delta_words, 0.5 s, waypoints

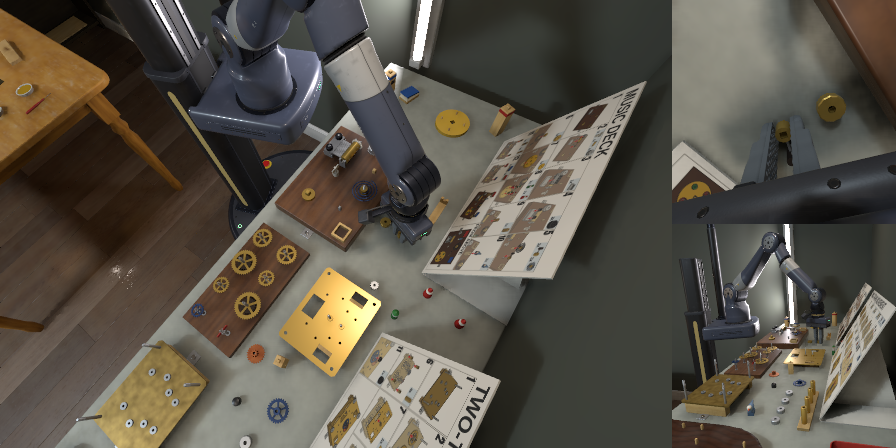R 93 707 301, 1 100 0, -53 1 85, 15. Base. Camera 720, -7 90 42, 100 8 0

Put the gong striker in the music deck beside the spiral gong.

R left 2 up 22 away 1 ccw 1 close 7 B500500500
